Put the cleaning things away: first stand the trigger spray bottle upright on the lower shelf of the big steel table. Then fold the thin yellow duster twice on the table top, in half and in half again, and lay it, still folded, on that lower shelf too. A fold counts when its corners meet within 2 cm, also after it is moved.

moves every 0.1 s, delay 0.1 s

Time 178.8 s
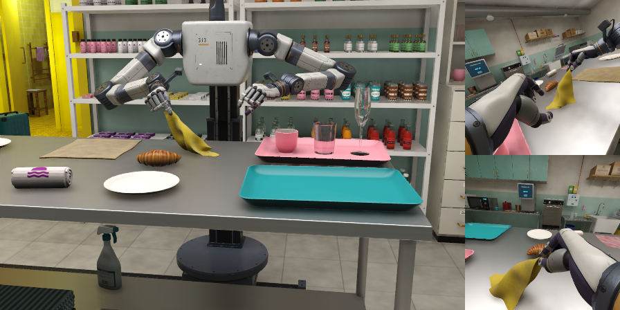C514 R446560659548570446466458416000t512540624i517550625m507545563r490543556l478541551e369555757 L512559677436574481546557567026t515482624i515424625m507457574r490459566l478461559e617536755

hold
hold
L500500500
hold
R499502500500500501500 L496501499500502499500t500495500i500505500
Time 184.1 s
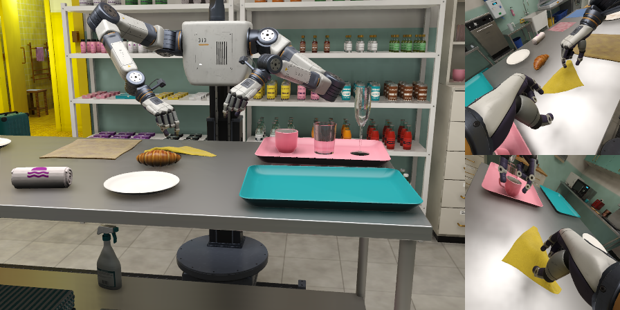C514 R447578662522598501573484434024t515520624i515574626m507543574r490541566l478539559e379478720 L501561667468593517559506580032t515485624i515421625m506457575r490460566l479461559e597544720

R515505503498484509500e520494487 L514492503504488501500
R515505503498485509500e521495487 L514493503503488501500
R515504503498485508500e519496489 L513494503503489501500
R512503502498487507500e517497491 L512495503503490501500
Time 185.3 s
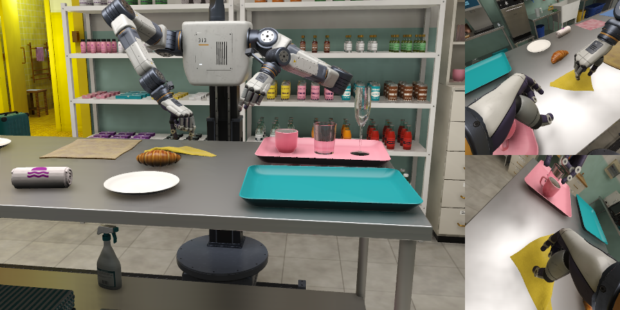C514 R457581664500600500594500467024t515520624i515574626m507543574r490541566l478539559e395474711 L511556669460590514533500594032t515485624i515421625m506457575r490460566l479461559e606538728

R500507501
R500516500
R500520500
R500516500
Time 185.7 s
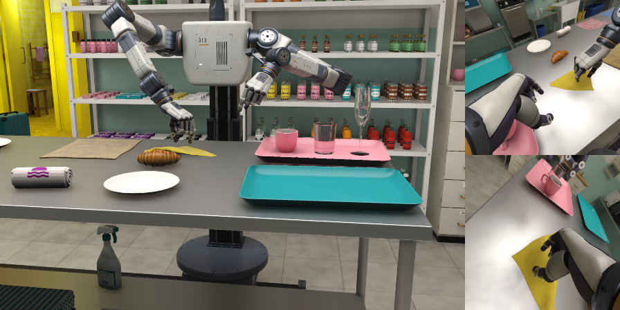C514 R457585664500600500594500466024t515520624i515574626m507543574r490541566l478539559e395477710 L511556669460590514534501594032t515485624i515421625m506457575r490460566l479461559e606538728

R500510501
hold
hold
hold
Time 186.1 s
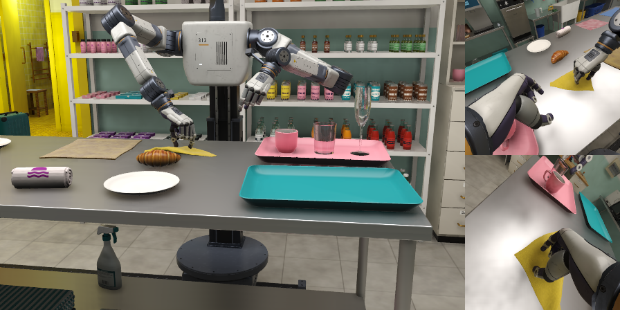C514 R457589664500600500594500467024t515520624i515574626m507543574r490541566l478539559e395481709 L511556669460590514534500594032t515485624i515421625m506457575r490460566l479461559e606538728

R500500499
R500501499
R500502500
R500503501
R500504500
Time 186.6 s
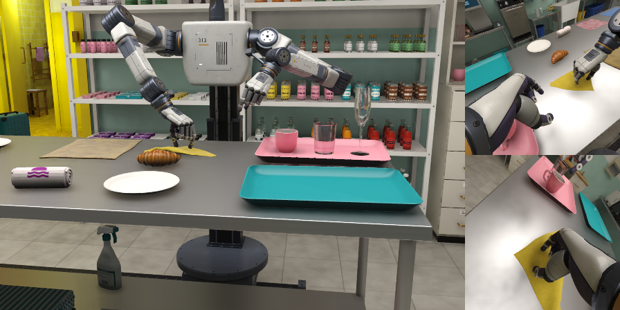C514 R457589664500600500594500467024t515520624i515574626m507543574r490541566l478539559e395481709 L511556669460590514534500594032t515485624i515421625m506457575r490460566l479461559e606538728

R500504500
R500504500
R500505500
hold
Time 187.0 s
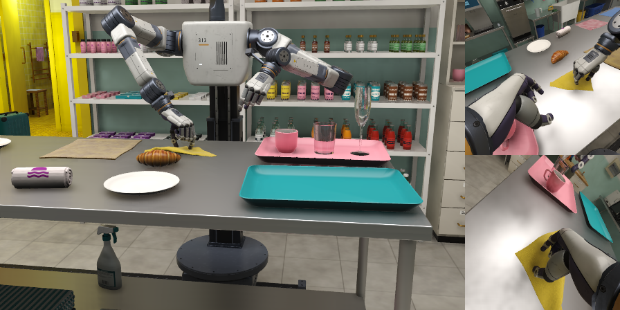C514 R457590664500600500594500467024t515520624i515574626m507543574r490541566l478539559e395482709 L511556669460590514534501594032t515485624i515421625m506457575r490460566l479461559e606538728

R499504500501500500500i500501500
hold
hold
Ri500502500
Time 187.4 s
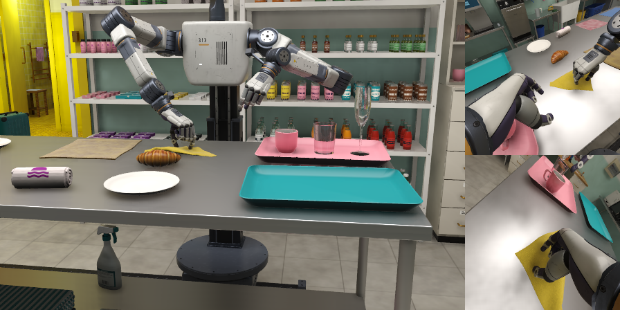C514 R457590664501600500594499467024t515519624i515573625m507543574r490541566l478539559e394483709 L511556669460590514534501594032t515485624i515421625m506457575r490460566l479461559e606538728

hold
R500504501
R499504505500499500500t501499500
R499504510500498500500
R498504516500497501500
R497504521501496501500
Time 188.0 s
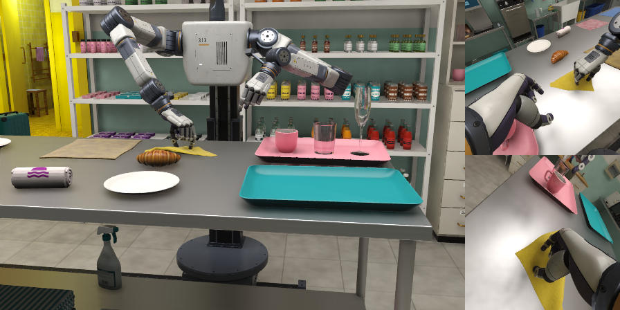C514 R457590666501600499595499468024t515520624i515575625m507543574r490541566l478539559e393482709 L511556669460590514534501594032t515485624i515421625m506457575r490460566l479461559e606538728

R497504526501495500500t501504500i501497500r500500499
R496504528501495500500t500508499i501492499m500500497r500500497l501500498
R496504529501495500500t500509499i501491499
R496504528501495501500m500500497r500500497l501500497
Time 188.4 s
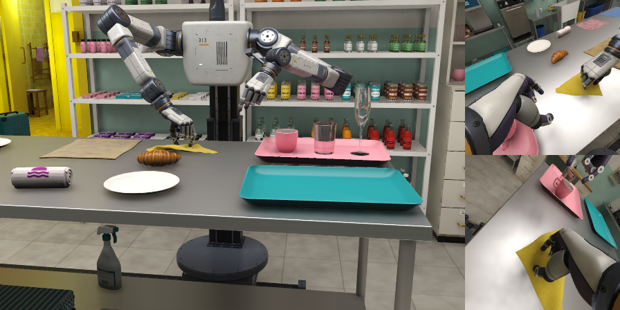C514 R456590675501600499596499473020t515523624i515573625m507543573r490541565l479539559e390481712 L511556669460590514534501594032t515485624i515421625m506457575r490460566l479461559e606538728

R496504528500495501500t501501500i500498500m500500497r500500497
R497504529500495500500i500500501m500500497r500500497l500500498
R497504529501495500500t501498501i500502501m500500497r500501498l500501498
R496504529501494500500m500500499l500501499
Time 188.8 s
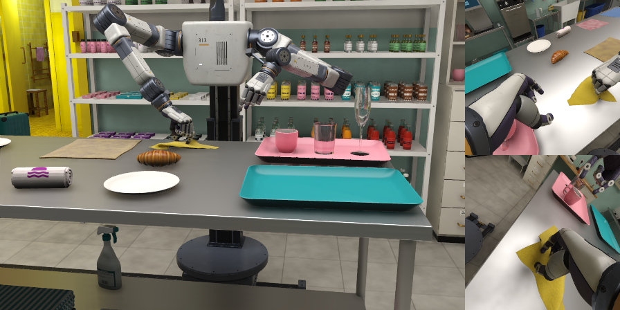C514 R454590686501600499598499480012t515528623i515567624m507543569r490540561l479540556e385480715 L511556669460590514534501594032t515485624i515421625m506457575r490460566l479461559e606538728

R496504528501494501500m500500501r500500501l500500501
R496504528501495501500m500500502l500499502
R497504525501496500500t500498501m500500503r500500502l500499502
R497504522501496500500r500500502l500500502
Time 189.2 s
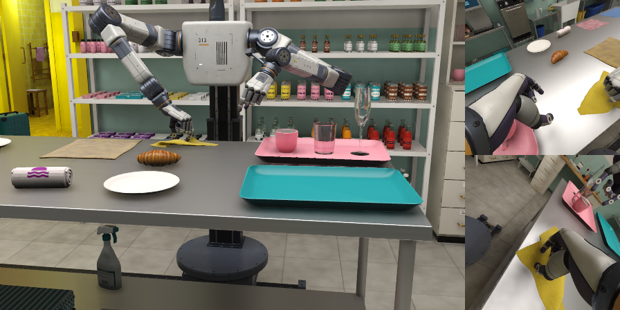C514 R452590696500600499599500487013t515527624i515569625m507543569r490541561l479540556e380480718 L511556669460590514534501594032t515485624i515421625m506457575r490460566l479461559e606538728

R497504518m500500502
R497504514501497501500r500500502
R498504509m500500501
R499504505501499500500m500500501l500499501
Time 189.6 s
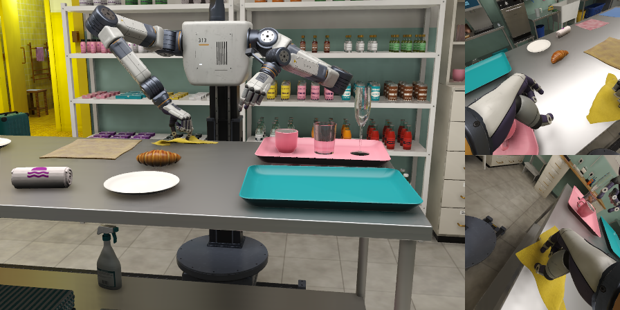C514 R451590703500600499600500491014t514527624i515569625m507543571r491541564l478540557e376481721 L511556669460590514534501594032t515485624i515421625m506457575r490460566l479461559e606538728

hold
hold
R499494500e495500505
R498484498
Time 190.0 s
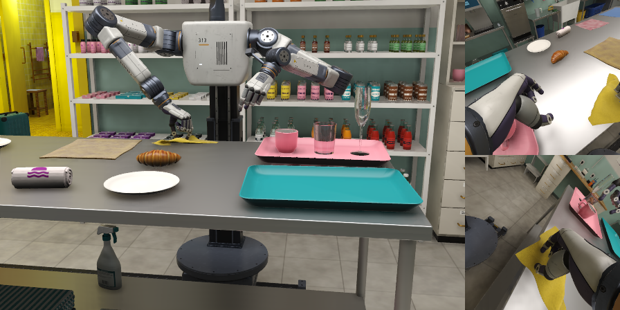C514 R451590704501600500600499492014t513527624i515569625m507543572r491541564l478539558e375481721 L511556669460590514534501594032t515485624i515421625m506457575r490460566l479461559e606538728

R498474495m500500501
R499471496t500493500i499505501m499500502r500500502l501500501
R500474496
R500481497
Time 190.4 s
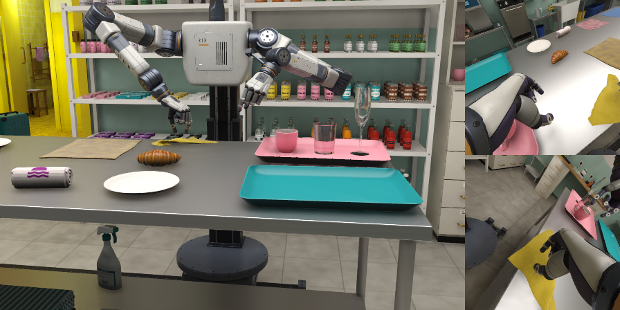C514 R451581703500600500600500492017t515525625i515570625m506543573r491541565l479539559e372477726 L511556669460590514534500594032t515485624i515421625m506457575r490460566l479461559e606538728

R500490498
hold
hold
hold
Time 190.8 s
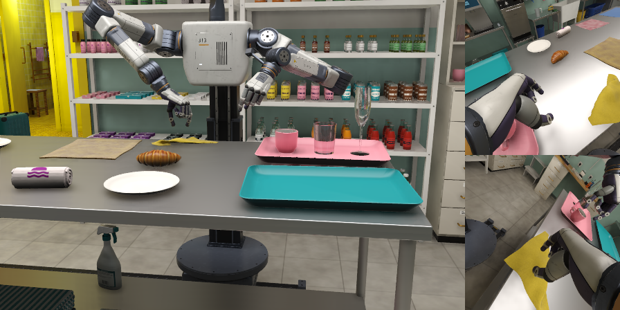C514 R451576702500600500600500492024t514519624i515574626m506543574r491541566l479539559e372474728 L511556669460590514534500594032t515485624i515421625m506457575r490460566l479461559e606538728

hold
R504499499499500498500
R510497498498500496500
R517494496497500492500e498509498
R524491494496501489500
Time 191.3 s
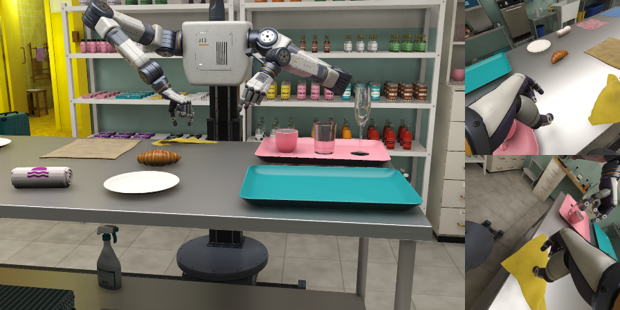C514 R454575702504600498600496492024t514519624i515574626m506543574r491541566l479539559e371475728 L511556669460590514534500594032t515485624i515421625m506457575r490460566l479461559e606538728

R529488490494502487500
R532485487492503485500e494521498
R532482484491505484500e493524499
R530479480490507484500e493527500
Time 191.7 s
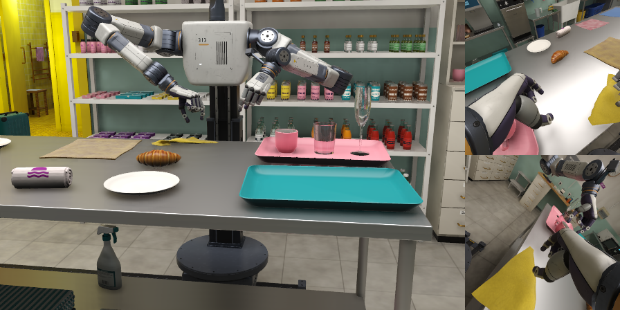C514 R467570697523597490597476490024t514519624i515574626m506543574r491541566l479539559e370481727 L511556669460590514534500594032t515485624i515421625m506457575r490460566l479461559e606538728

R526477476489510484500e490532502
R519477473489513486500e491534504
R510480471489516489500e491536506
R501485471491517493500e490536508
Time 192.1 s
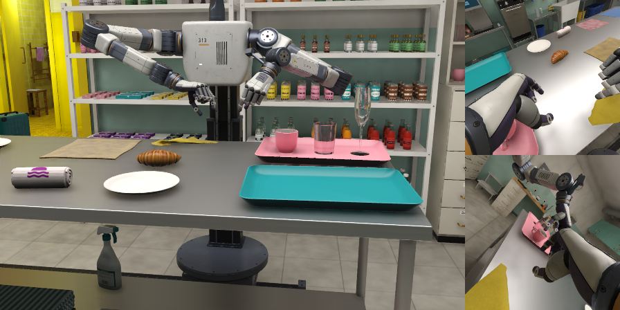C514 R477560687540587472587454481024t514519624i515574626m506543574r491541566l479539559e367492727 L511556669460590514534500594032t515485624i515421625m506457575r490460566l479461559e606538728

R493489471494518497500e491537510
R485497475497518501500e492537512
R478505481501517505500e491536515
R473511489504514509500e493533516
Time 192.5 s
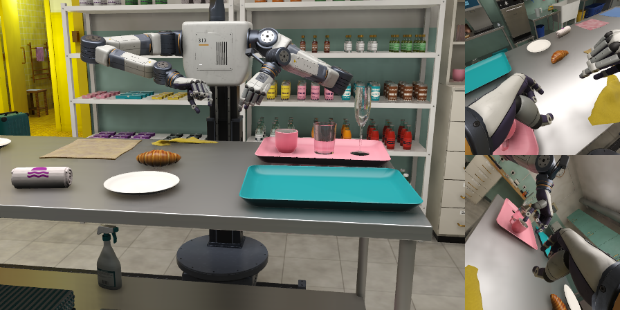C514 R474557675533584456579450464024t514519624i515574626m506543574r491541566l479539559e363506730 L511556669460590514534501594032t515485624i515421625m506457575r490460566l479461559e606539728

R470517498508511511500e494533518
R470520506510506512500e494531520
R472522515512502513500e494527520
R474521522514497512500e495523520
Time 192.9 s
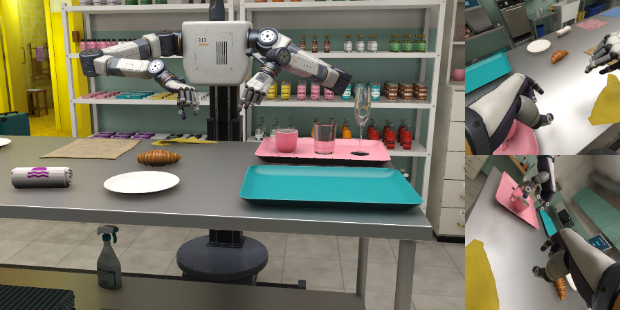C514 R461564675513592463579468448024t514519624i515574626m506543574r491541566l479539559e360520737 L511556669460590514534500594032t515485624i515421625m506457575r490460566l479461559e606538728

R477518527515493510500e496520520
R480515529514491508500e497518519
R483512530513489507500e497515517
R486509530511487505500e497512516
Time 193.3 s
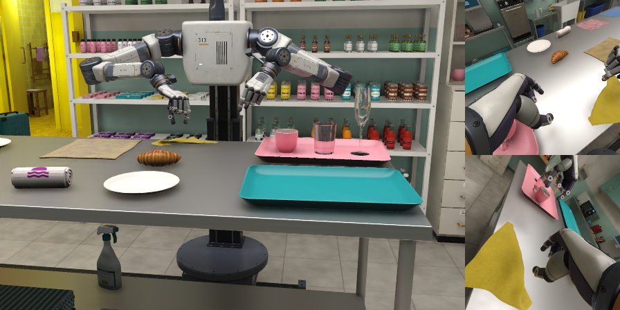C514 R451571686502598483587490452024t514519624i515574626m506543574r491541566l479539559e358528746 L511556669460590514534501594032t515485624i515421625m506457575r490460566l479461559e606538728

R489506528510487503500e498510514
R491503525509488501500e498509513
R493501521507490500500e499507511
R495500516505492500500e499505508
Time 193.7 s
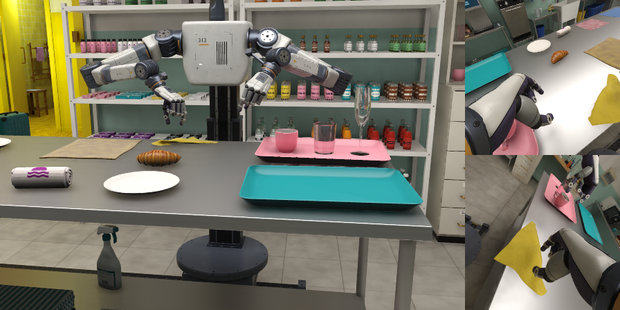C514 R446574698500600496595499468024t514519624i515574626m506543574r491541566l479539559e357533752 L511556669460590514534500594032t515485624i515421625m506457575r490460566l479461559e606538728

R497500512503494500500e499503505
R498500506502496500500e499502503
hold
hold
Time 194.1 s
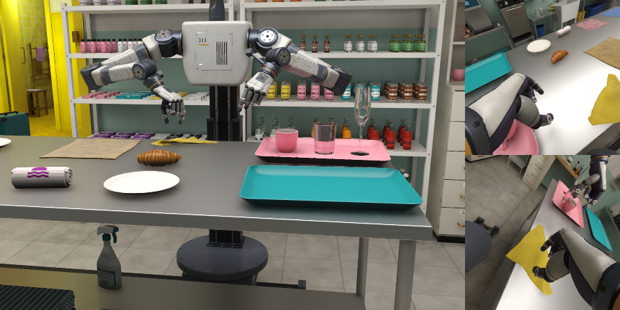C514 R444574702500600500597500475024t514519624i515574626m506543574r491541566l479539559e356534755 L511556669460590514534500594032t515485624i515421625m506457575r490460566l479461559e606538728

hold
R499501502497502498500t500494500i500506500
R498501505494504496500t500490500i500510500
R497502507490505494500
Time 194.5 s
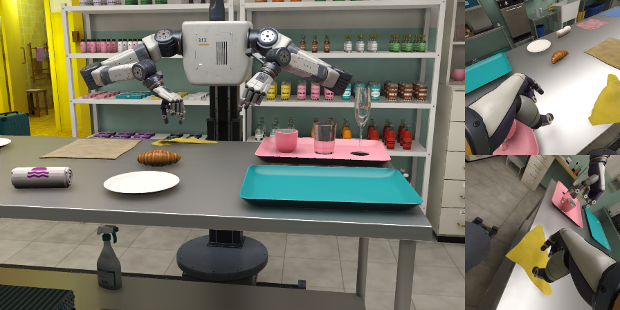C514 R444574702502600497596498474029t514516625i515577626m506543574r491541566l479539559e356534756 L511556669460590514534500594032t515485624i515421625m506457575r490460566l479461559e606538728

R497502509488506493500t501495500
R496503510486506492500
R496502510485507492500
R496503510485507492500
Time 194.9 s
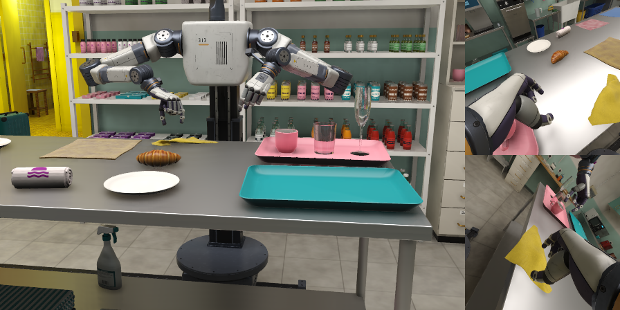C514 R443575705511597480593482467039t515510625i515584626m506543574r491541566l479539559e351532769 L511556669460590514534500594032t515485624i515421625m506457575r490460566l479461559e606538728

R496503510485507491500
R496503510485508491500
R496503510485508491500
R498503509487506492500
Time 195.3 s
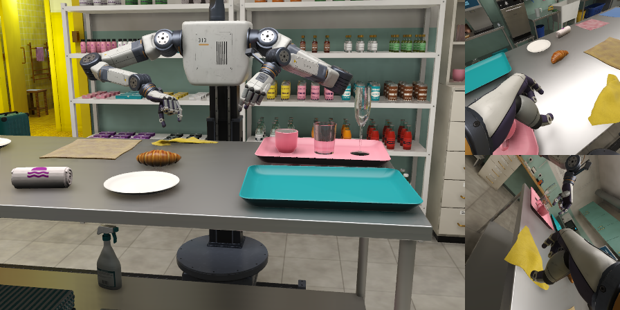C514 R441575708520589458585463463039t515509625i515584626m506543574r491541566l479539559e347526784 L511556669460590514534500594032t515485624i515421625m506457575r490460566l479461559e606538728

R499503508489504494500
R499503507490504494500
R497506508490503492500
R494511512491502489500
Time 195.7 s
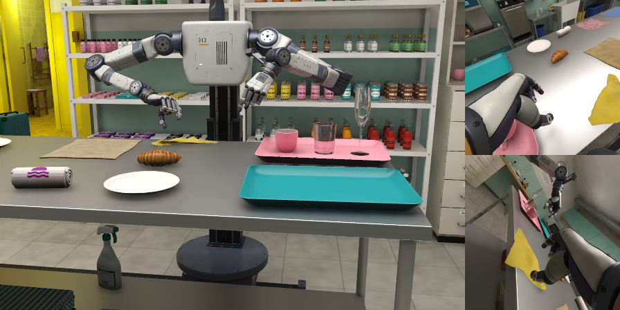C514 R441576711526578444578448465039t515509625i515584626m506543574r491541566l479539559e349529797 L511556669460590514534500594032t515485624i515421625m506457575r490460566l479461559e606538728

R492517515493500486500e514512532
R492521516496496484500e509508519
R492523515498493483500e505506506
R492524514498492483500e503508498
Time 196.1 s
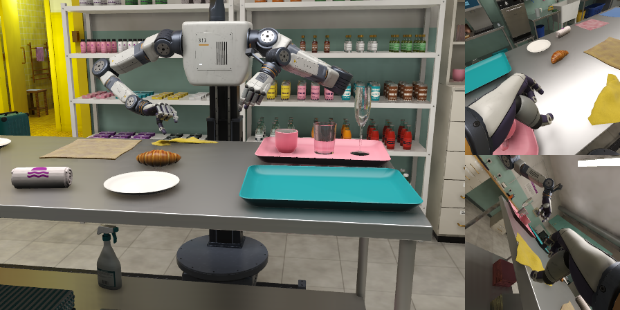C514 R438582717543566439566431471039t515509625i515584626m506543574r491541566l479539559e354533809 L511556669460590514534501594032t515485624i515421625m506457575r490460566l479461559e606538728

R500526507496496485500
R513529497494500489500
R525523489493503493500
R530513485495503497500
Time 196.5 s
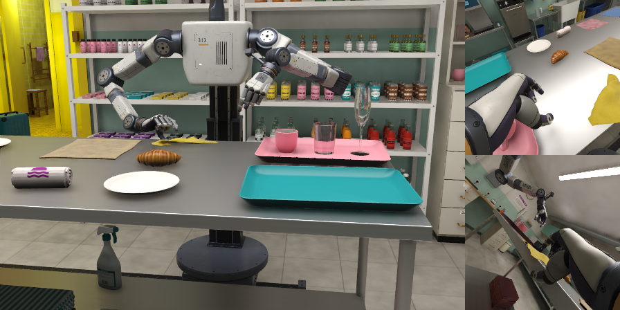C514 R441593718557553437553418478039t515509625i515584626m506543574r491541566l479539559e359543809 L511556669460591514534500594032t515485624i515421625m506457575r490460566l479461559e606538728

R528504486
R522500489
R514499494
R506499498
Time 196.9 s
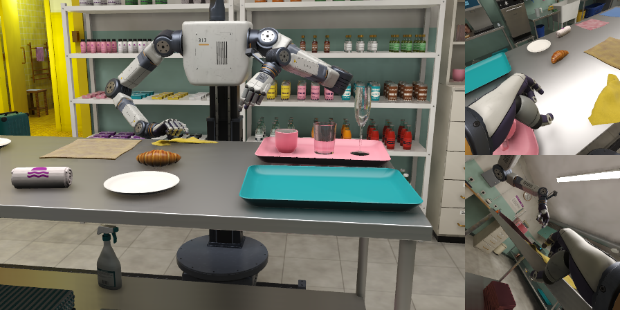C514 R451595713557550435551416480039t515509625i515584626m506543574r491541566l479539559e367556807 L511556669460590514534500594032t515485624i515421625m506457575r490460566l479461559e606538728

hold
hold
Rt500502500
R499498500500501499500t500506500i500497500
R497496500501502499500
